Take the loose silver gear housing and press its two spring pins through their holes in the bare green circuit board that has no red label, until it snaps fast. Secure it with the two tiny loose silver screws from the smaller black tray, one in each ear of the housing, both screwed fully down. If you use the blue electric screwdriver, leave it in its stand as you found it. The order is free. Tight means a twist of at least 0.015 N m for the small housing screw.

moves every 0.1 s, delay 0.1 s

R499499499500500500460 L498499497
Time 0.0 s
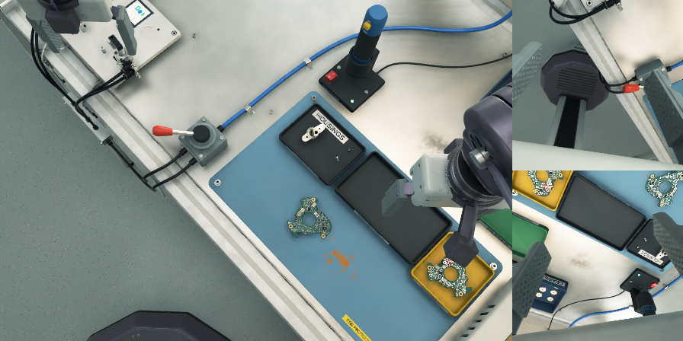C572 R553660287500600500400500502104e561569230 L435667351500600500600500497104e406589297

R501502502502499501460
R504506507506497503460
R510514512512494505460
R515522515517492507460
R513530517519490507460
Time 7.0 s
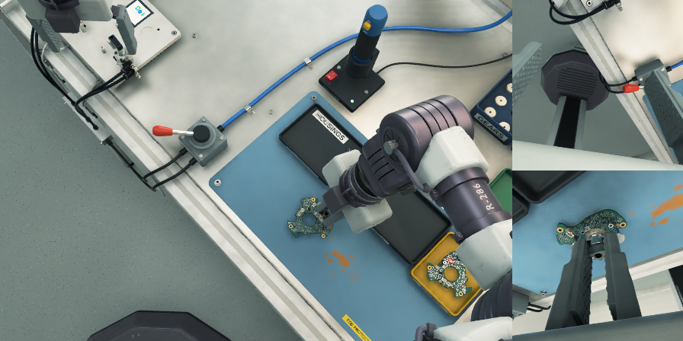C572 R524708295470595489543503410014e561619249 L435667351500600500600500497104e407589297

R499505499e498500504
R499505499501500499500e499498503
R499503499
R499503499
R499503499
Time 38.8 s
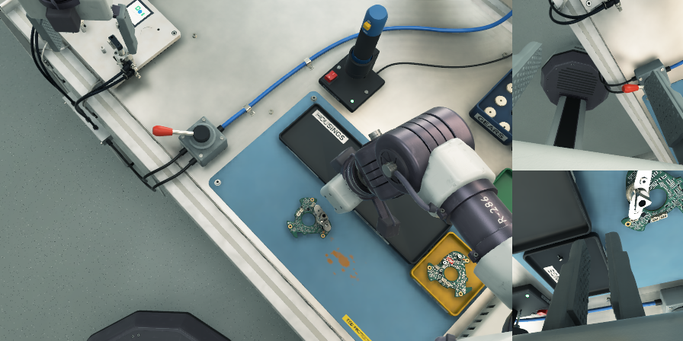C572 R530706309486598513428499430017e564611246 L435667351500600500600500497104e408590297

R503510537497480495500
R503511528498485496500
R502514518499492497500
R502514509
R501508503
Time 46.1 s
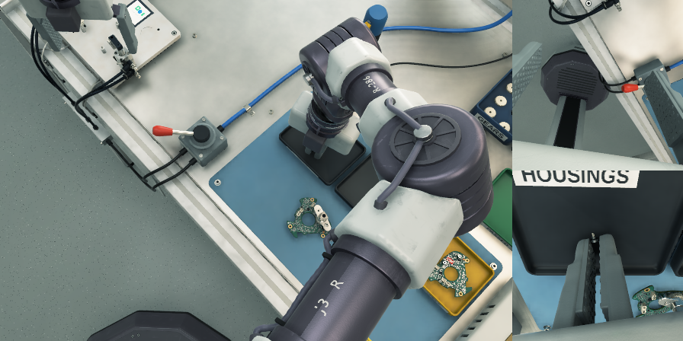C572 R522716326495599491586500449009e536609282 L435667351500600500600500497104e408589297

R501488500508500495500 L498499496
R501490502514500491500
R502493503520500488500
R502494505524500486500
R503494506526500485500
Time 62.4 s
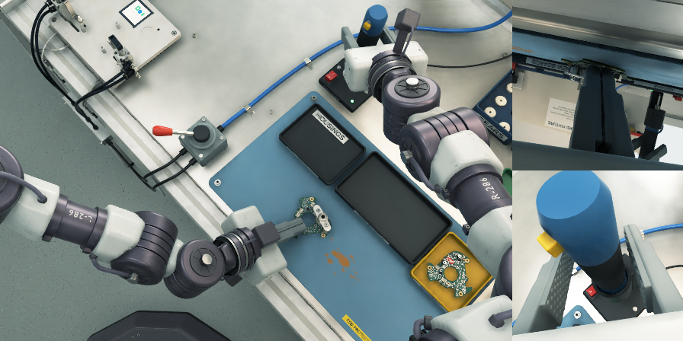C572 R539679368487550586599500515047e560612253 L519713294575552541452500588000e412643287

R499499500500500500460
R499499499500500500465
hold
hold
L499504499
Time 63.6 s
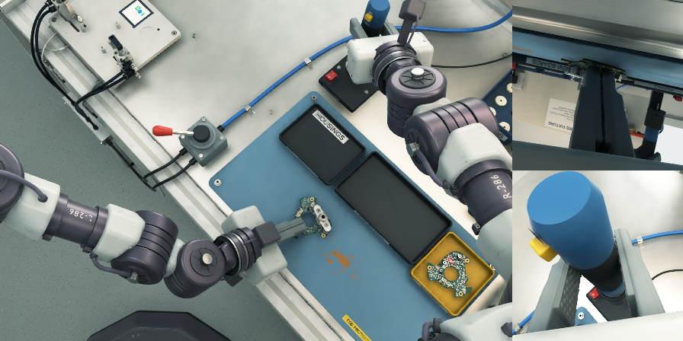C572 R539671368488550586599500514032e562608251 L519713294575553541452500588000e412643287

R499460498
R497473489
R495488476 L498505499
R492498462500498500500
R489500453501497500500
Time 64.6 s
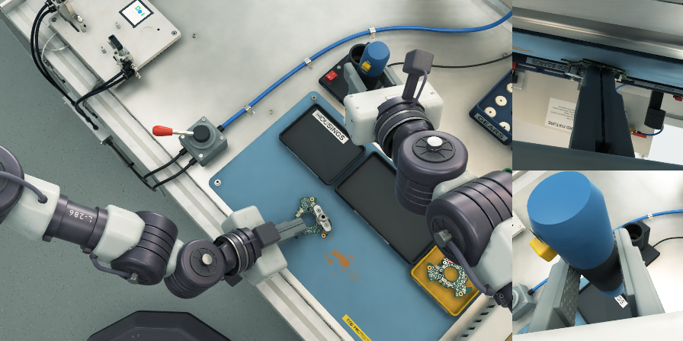C572 R532659337481548585597499522032e570606220 L519713294575552541452500588000e412643287

R486512444502492500500e497506450
R486514445502492500500e495506450
R486515447502492500500e492505456
R487519451502494500500e492501462
R489523456502495500500
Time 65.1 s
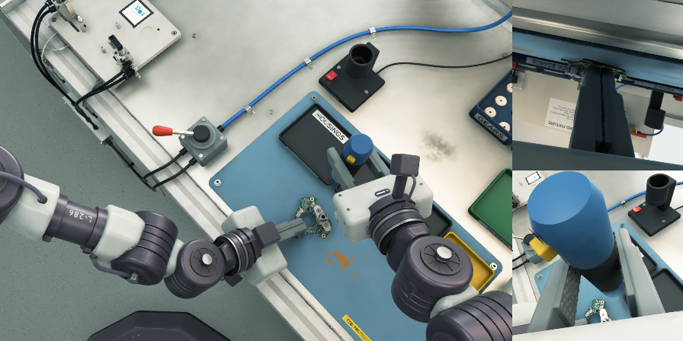C572 R526666309470545584594498535032e569609195 L519713294575552541452500588000e412643287

R493524471
R496522486e502497507
R498514495e503496513
Re501498507
hold
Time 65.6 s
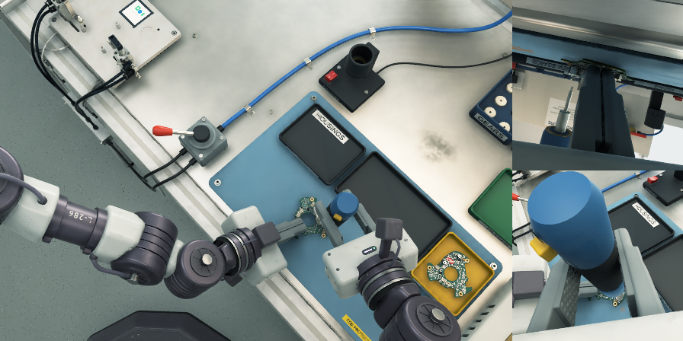C572 R523677296466544583592497539032e568608190 L519713294575552541452500588000e412643287

hold
R500500499
R500502499
hold
R499500499
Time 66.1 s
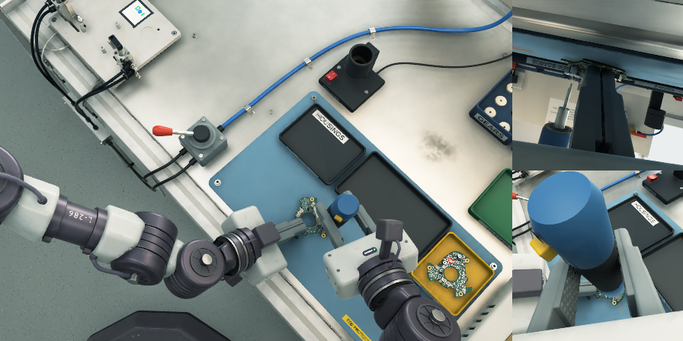C572 R523677296466544583592497539032e568608191 L519713294575552541452500588000e412643287

hold
hold
R499499500e502496506
Re502495507
R499500500
R500500500
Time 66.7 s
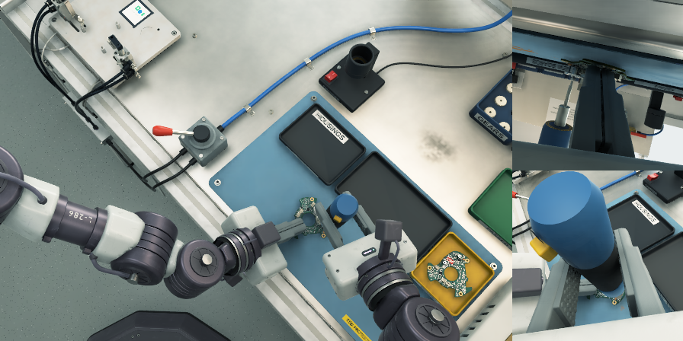C572 R523678296466544583592497539032e568607192 L519713294575552541452500588000e412643287

Re501498506
R499501499
hold
hold
R500499499
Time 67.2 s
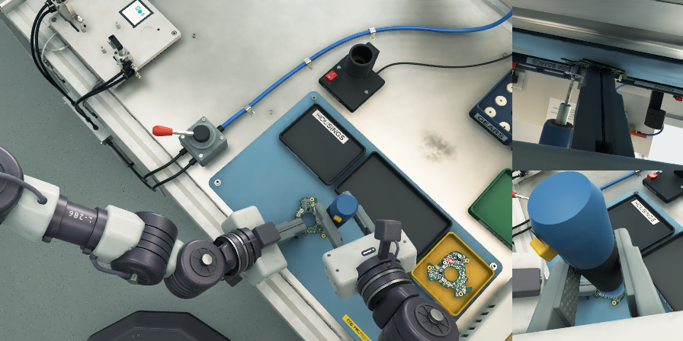C572 R523678296466544583592497539032e569606194 L519713294575552541452500588000e412643287

R500497499
hold
R499498500
hold
R499500500
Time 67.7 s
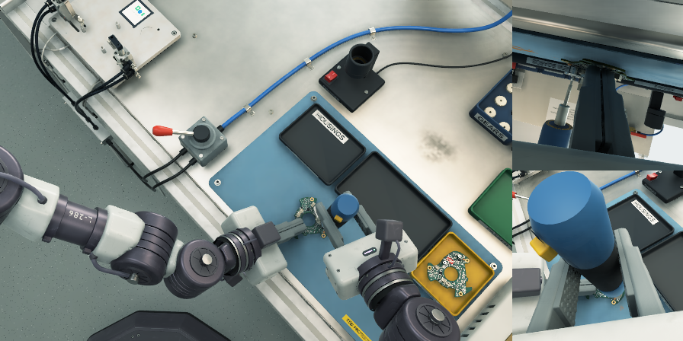C572 R523678296466544583592497539032e569606194 L519713294575552541452500588000e412643287

R500500499
R500501499
hold
hold
hold
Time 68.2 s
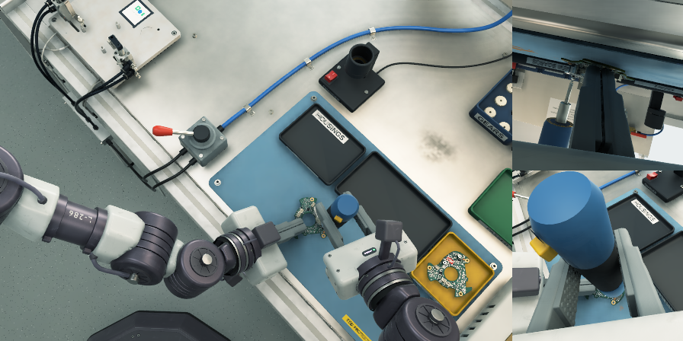C572 R523679296466544583592497539032e569606194 L519713294575552541452500588000e412643287

R499500500
R499501500
R499503500
hold
hold
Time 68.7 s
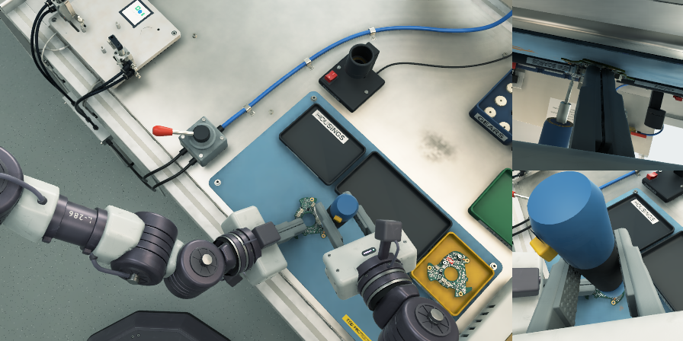C572 R523679296466544583592497539032e569606195 L519712294575552541452500588000e412643287

hold
hold
hold
hold
R500502499
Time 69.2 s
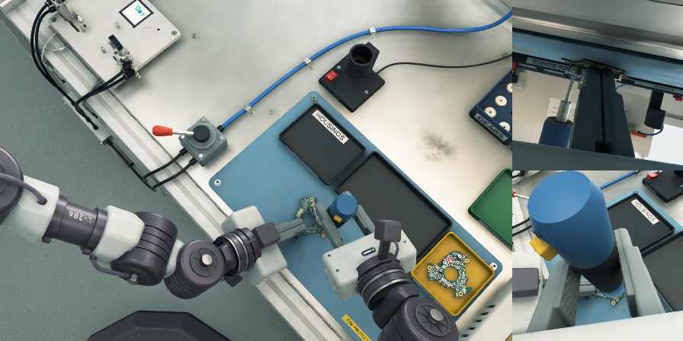C572 R523679296466544583592497539032e569606195 L519713294575552541452500588000e412643287

hold
R500502499
hold
R499503500
hold
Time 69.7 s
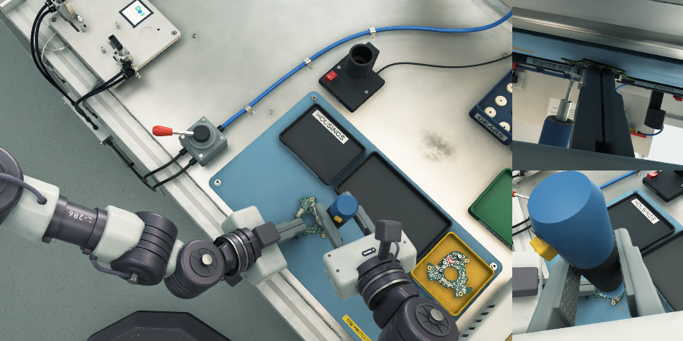C572 R523679296466544583592497539032e569606195 L519713294575552541452500588000e412643287

R499502499 L498505500
hold
R500503499
hold
hold
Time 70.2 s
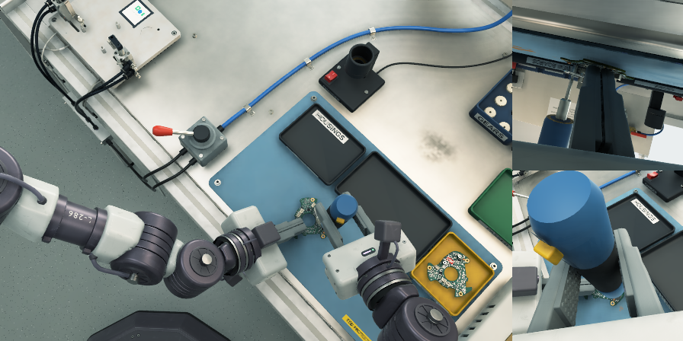C572 R523679296466544583592497539032e569606195 L519712294575552541452500588000e412643287

hold
hold
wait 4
R499500499
R499497499
R499493499e501495498
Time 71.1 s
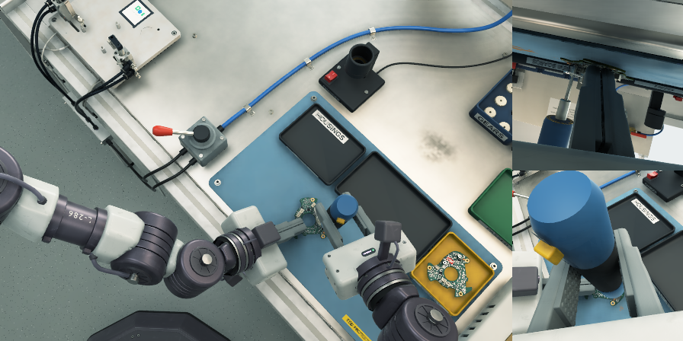C572 R523679296466544583592497539032e569606195 L519713294575552541452500588000e412643287

R499489499e500494497
R497486501
R495484506
R492489512
R491496515
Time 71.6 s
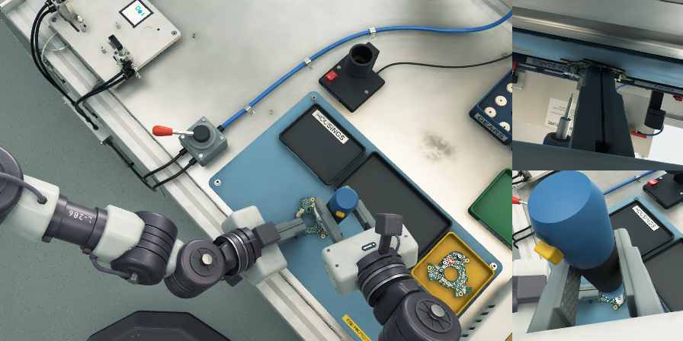C572 R522674298466544583592497539032e569604194 L519713294575552541452500588000e412643287

R492505512
R496510507
R498508502
hold
hold
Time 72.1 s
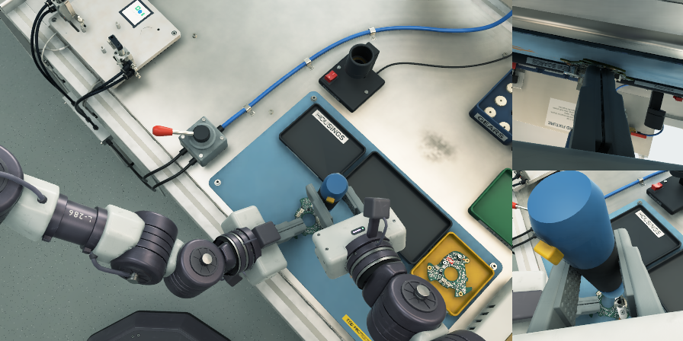C572 R519677303466544583592497539032e570606201 L519713294575552541452500588000e412643287

hold
R500501499
hold
hold
R499500500
hold
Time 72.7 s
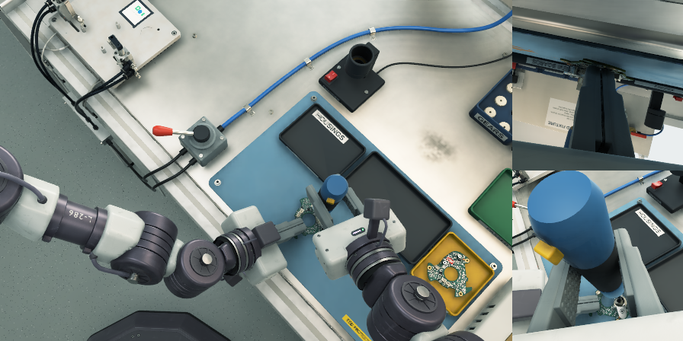C572 R520677302466544583592497539032e570606202 L519713294575552541452500588000e412643287

hold
hold
hold
R500498499
hold
hold
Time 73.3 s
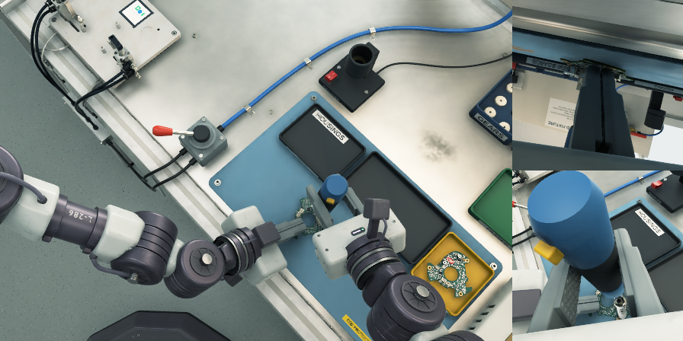C572 R520678303466544583592497539032e570606202 L519713294575552541452500588000e412643287

hold
R499500500
hold
R500501499
R500501499
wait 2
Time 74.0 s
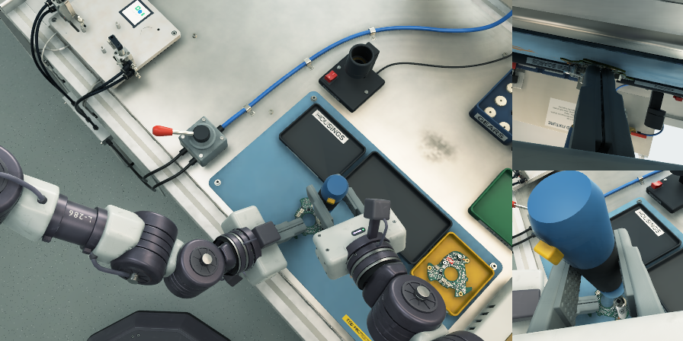C572 R520678303466544583592497539032e570606202 L519713294575552541452500588000e412643287

hold
R499502500
hold
R499502499
R499502499
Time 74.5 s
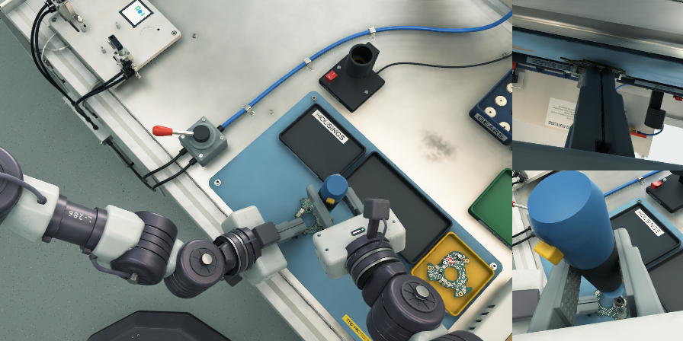C572 R520678303466544583592497539032e570606203 L519712294575552541452500588000e412643287

hold
hold
R499503499
hold
hold
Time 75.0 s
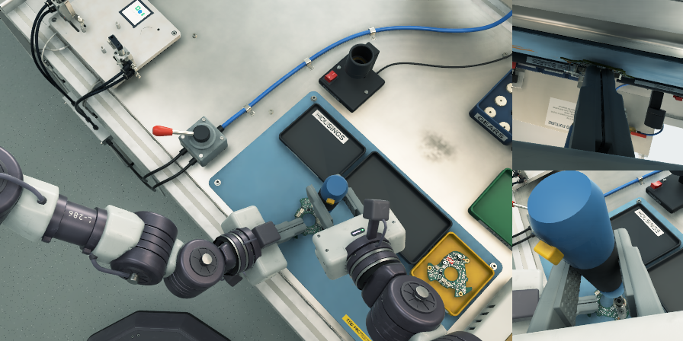C572 R520678303466543583592497539032e570607203 L519712294575552541452500588000e412643287

hold
hold
hold
hold
hold
hold
R499502500
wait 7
R499503499
hold
R499502499
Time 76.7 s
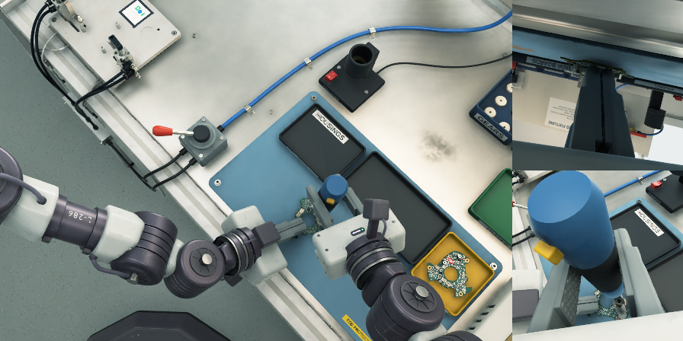C572 R520678303466544583592497539032e570607203 L519712294575552541452500588000e412643287

hold
hold
R500501500
R500500500
R500499500
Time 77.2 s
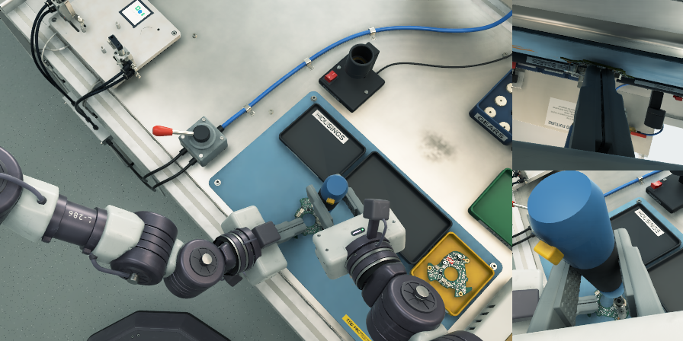C572 R520678303466544583592497539032e570606203 L519712294575552541452500588000e412643287

hold
R500499500
hold
hold
R499500499
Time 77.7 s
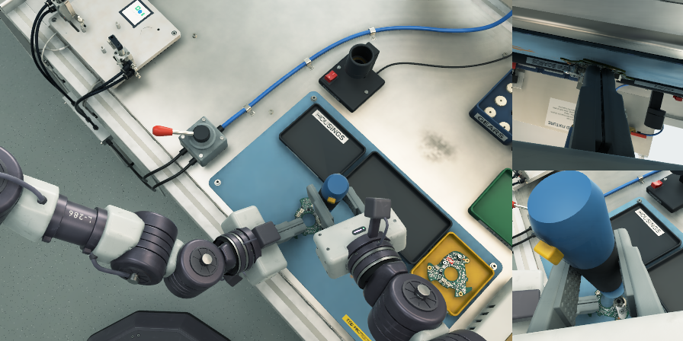C572 R520678303466544583592498539032e570606202 L519713294575552541452500588000e412643287

hold
hold
hold
R499500499
R499501499
R499503500
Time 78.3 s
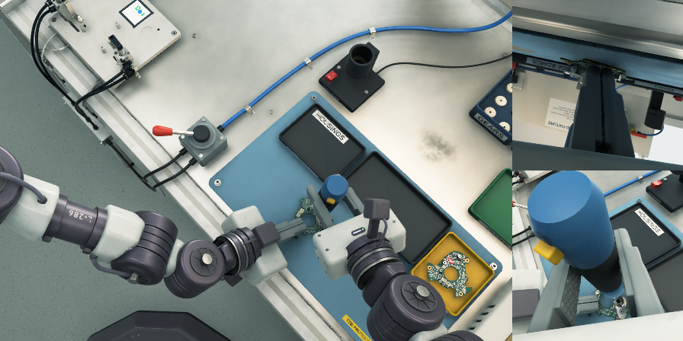C572 R520678303466544583592497539032e570606202 L519713294575552541452500588000e412643287

R499504500
hold
hold
hold
R500503499
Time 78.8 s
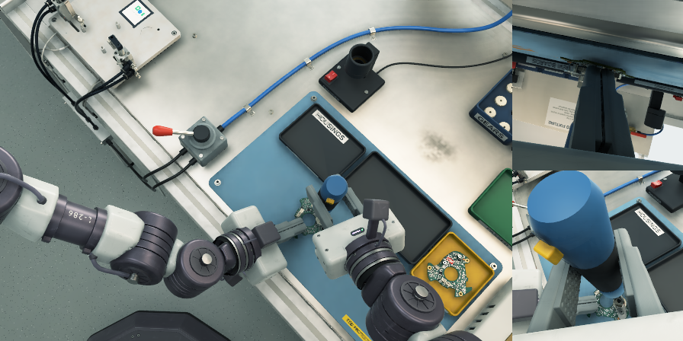C572 R520679303466544583592497539032e570607203 L519712294575552541452500588000e412643287

hold
hold
hold
hold
hold
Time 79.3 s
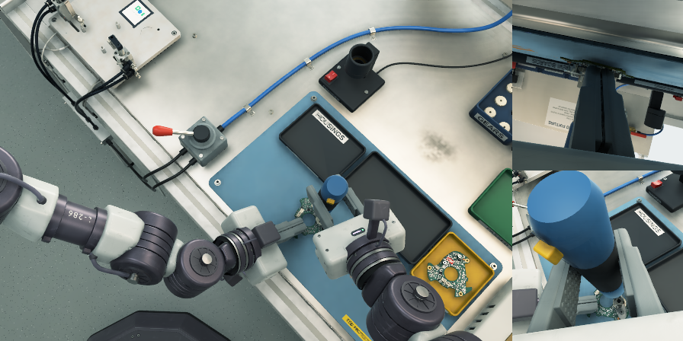C572 R520679303466543583592497539032e570607203 L519712294575552541452500588000e412643287

hold
R499503499
hold
hold
L498505499
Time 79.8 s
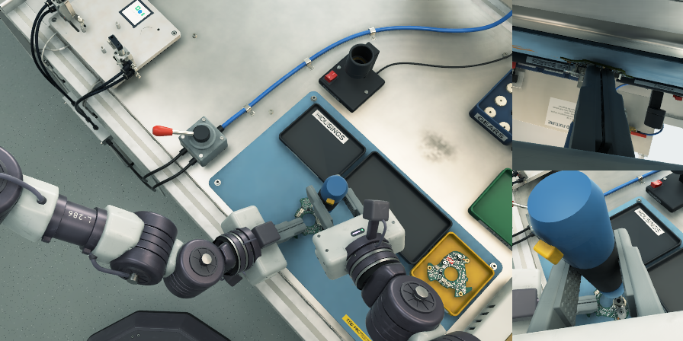C572 R520679303466543584592497539032e570607203 L519712294575552541452500588000e412643287

hold
hold
R499503499
hold
hold
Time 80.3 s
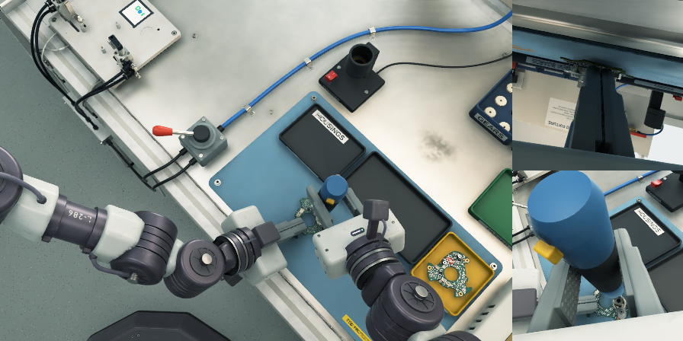C572 R520679303466543583592497539032e570607204 L519712294575552541452500588000e412643287

hold
hold
hold
R499499499
R500496499
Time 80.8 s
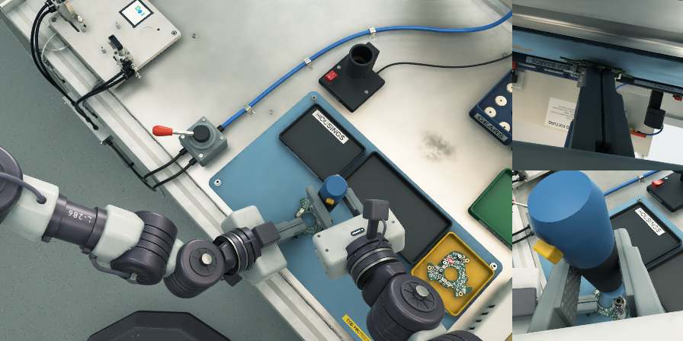C572 R520679303466543583592497539032e570607204 L519712294575552541452500588000e412643287

R499493499
R499489499 L499504499
R500482500 L499503499
R501477505 L499501499e497506498
R504472517500501500500 L499499499e495508498
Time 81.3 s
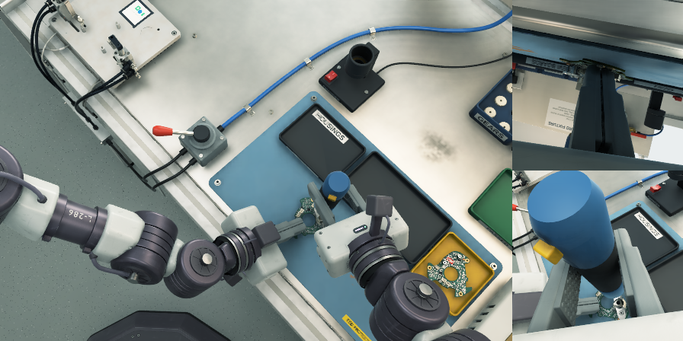C572 R520674303466544583592497539032e570605200 L519713294575553541452500588000e412643287

R507470530499502500500 L499496499e495507499
R511474540499504500500 L498493500e495504500
R513478545499506500500 L498489499500500499540e494503501
R514482548498507500500 L496484497e490503502
R513484548498507500500 L491480495500500500500e486504503
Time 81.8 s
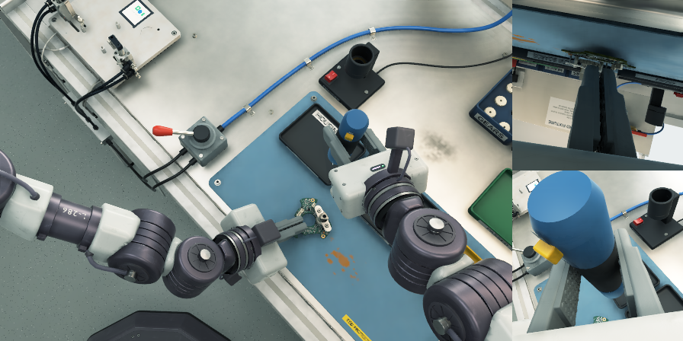C572 R525662322471546584594498533032e570606206 L519709294575553541452500588005e408646287

R514485548499507500500 L480478489e480501507
R514487548499507500500 L471480484
R514488548498507500500 L471485484
R514490548498507500500 L477491487
R515492548499507500500 L487496492
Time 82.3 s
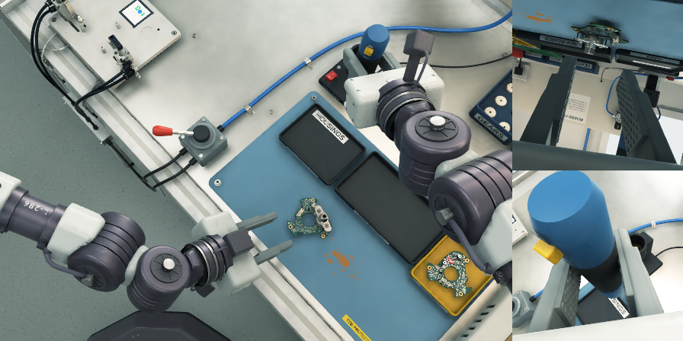C572 R533656348481549585598500522032e569607227 L508700288574553540452500588040e398645291

R515495547500506500500
R512502538500504500500e488499538
R508508528e489500530 L499500499
R504512514500501499500e493504517
R500515503
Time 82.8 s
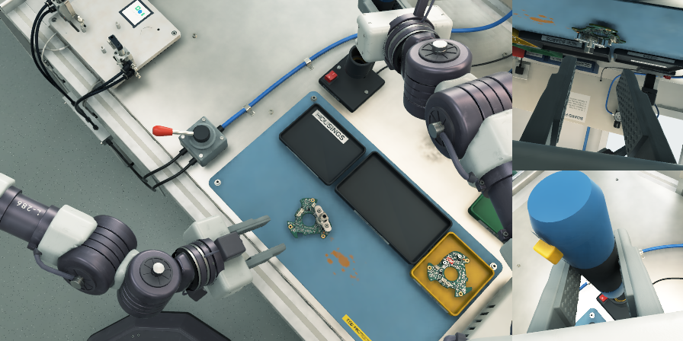C572 R539657369486549586599501515032e564606246 L506700287574553541452500588040e396645292

R499517497
R499517497
R499516498 L499499499
R499514499
R499507499
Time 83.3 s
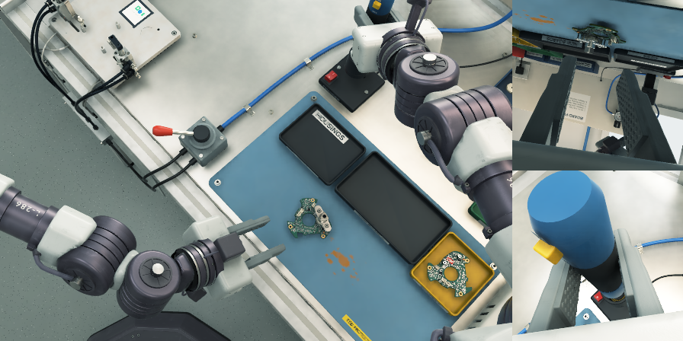C572 R539666369487550586599500515032e563610248 L506700287574553541452500588040e396645292

hold
hold
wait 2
R499499498
R499501498
R499503498
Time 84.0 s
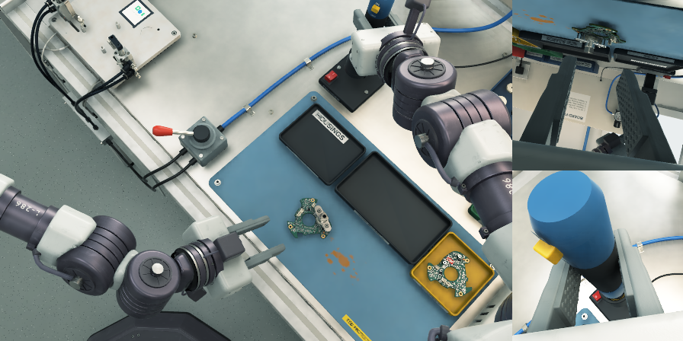C572 R539668369487550586599500515032e563611248 L506700287574553541452500588040e396645292

R498504499
R498504499
R498504498
R499504498
R499504499
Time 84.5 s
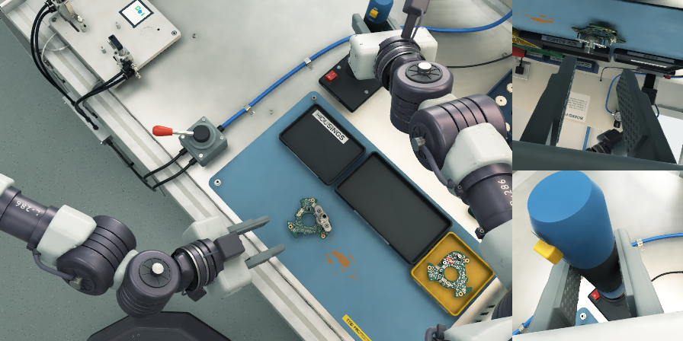C572 R539671369487550586599500515032e562612249 L506700287574553541452500588040e396645292

R499504499
R498504498
R499504498
R499504498
R499503498
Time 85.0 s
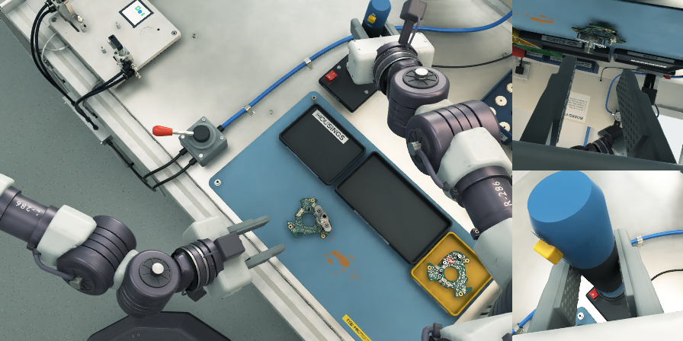C572 R539674369487550586599500515032e562614249 L506700287574553541452500588040e396645292

R498503499
R498504499
R499504498
R499504498
R499504498
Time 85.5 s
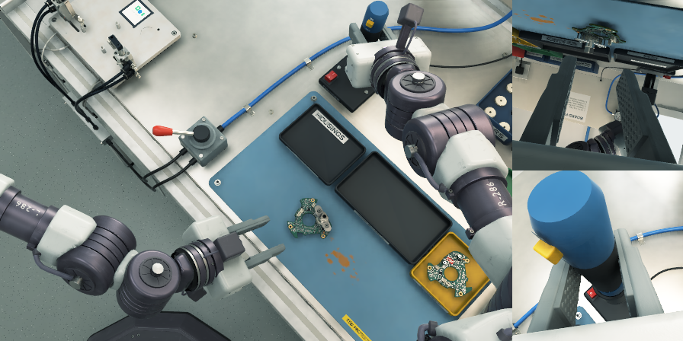C572 R539677369487550586599500515032e562615250 L506700287574553541452500588040e396645292

R498504498
R498504499
R499503499
R499498498500500500500
hold
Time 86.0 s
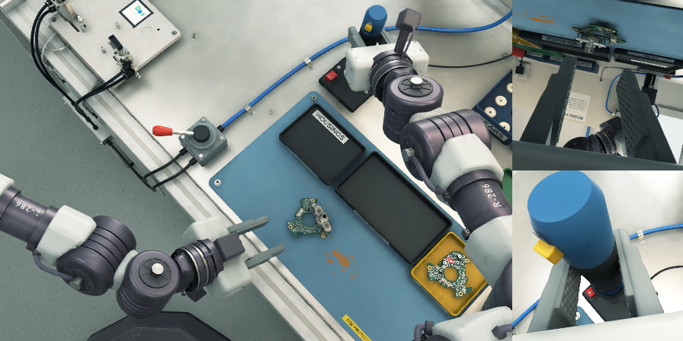C572 R539679369487549586599500515032e561616251 L506700287574553541452500588040e396644292

hold
hold
hold
hold
R498498499500500500518
hold
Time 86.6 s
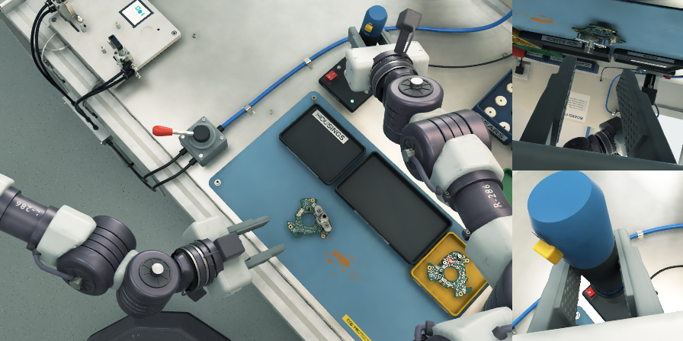C572 R539679369487549586599500515032e561616250 L506700287574553541452500588040e396645292

hold
hold
R500499499
hold
R499499498500501500510
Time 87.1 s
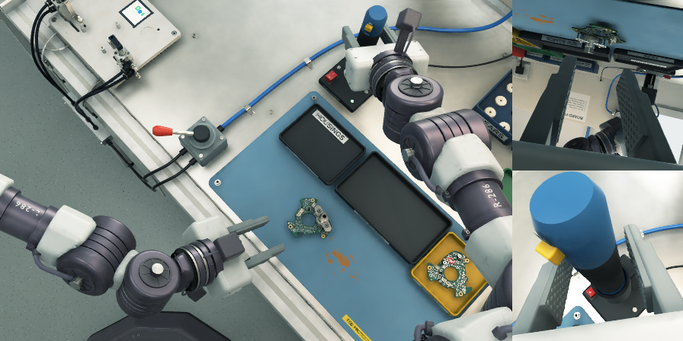C572 R539679369487550586599500515050e561616250 L506700287574553541452500588040e396645292

R500497489
R502494477
R504490466
R504488460
R504490462
